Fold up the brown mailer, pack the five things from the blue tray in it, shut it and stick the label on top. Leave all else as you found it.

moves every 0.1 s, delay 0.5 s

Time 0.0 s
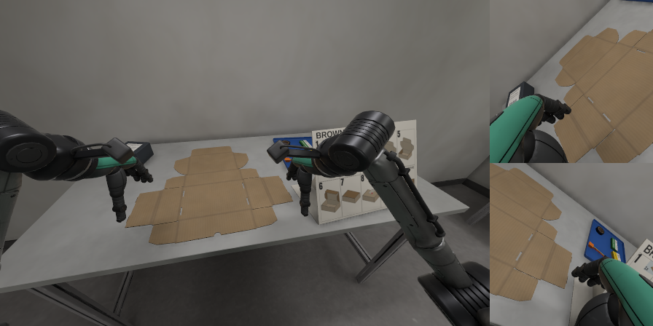C535 R533574325500600500497500600096t515488623i521606624m504606625r487607622l472604602e591582273 L437571318500600500503500400096t515512623i521394624m504394625r487393622l472396602e401587254 E498525

hold
B500504501
B500514504
B500527507
B500538511
B500547513
B500552515
B500553515
B500549514
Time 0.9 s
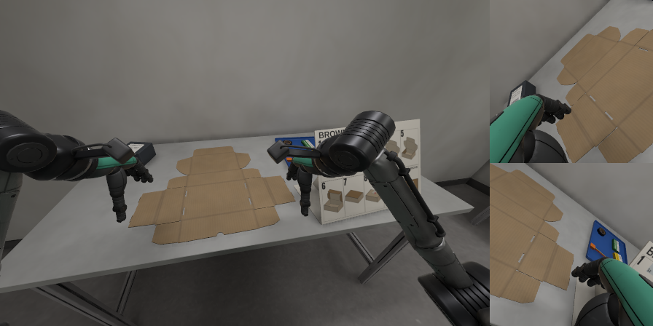C535 R533574325499600500497500600096t515488623i521606624m504606625r487607622l472604602e591582272 L437570318500600500503500400096t515512623i521394624m504394625r487393622l472396602e401587254 E499525

B500542511
B500532509
B500519505
hold
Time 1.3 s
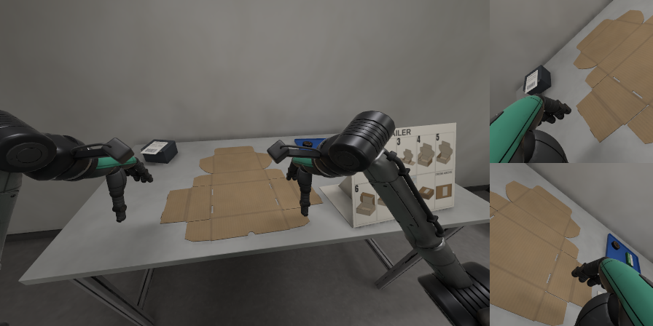C535 R533574325500600500497500600096t515488623i521606624m504606625r487607622l472604602e595582272 L437571318500600500503500400096t515512623i521394624m504394625r487393622l472396602e404587255 E498525

hold
hold
hold
hold
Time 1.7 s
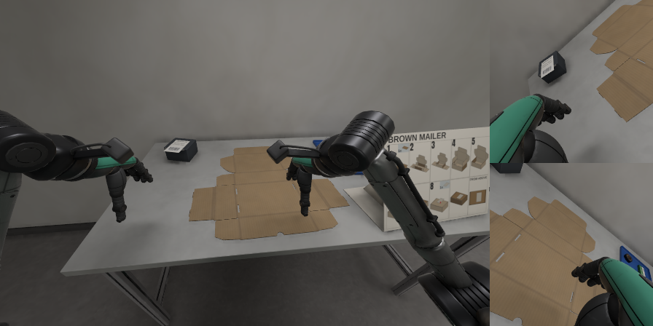C535 R533574325500600500497500600096t515488623i521606624m504606625r487607622l472604602e592582273 L438571318501600500503500400096t515512623i521394624m504394625r487393622l472396602e402587254 E498525

hold
hold
hold
E497506
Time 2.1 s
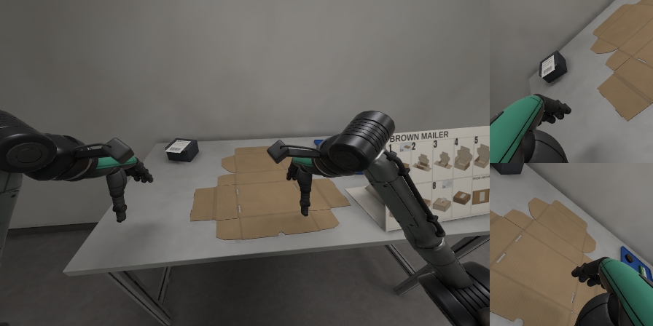C535 R533574325500600500497500600096t515488623i521606624m504606625r487607622l472604602e591582273 L437571318500600500503500400096t515512623i521394624m504394625r487393622l472396602e400587254 E498525

E490526
E480549
E475561
E479551
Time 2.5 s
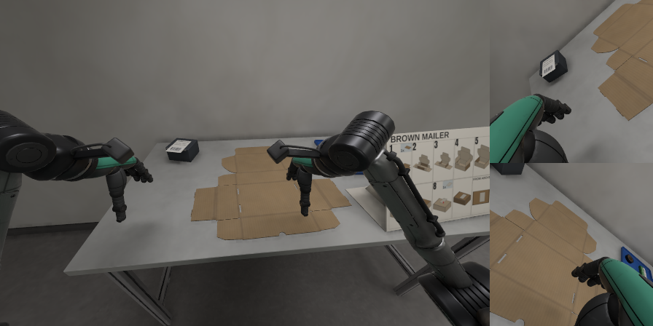C535 R533574325500600500497500600096t515488623i521606624m504606625r487607622l472604602e591582273 L437571318500600500503500400096t515512623i521394624m504394625r487393622l472396602e401587254 E498525

hold
hold
hold
hold
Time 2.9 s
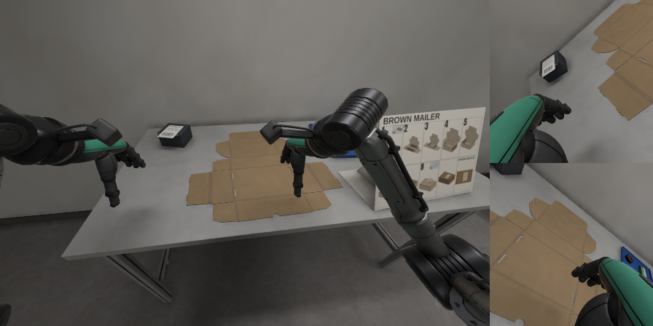C542 R529572327500600500492500600096t515488623i521606624m504606625r487607622l472604602e589580278 L433568316500600500508500400096t515512623i521394624m504394625r487393622l472396602e400584250 E496532

hold
hold
hold
R500496499 L500496499e498495499
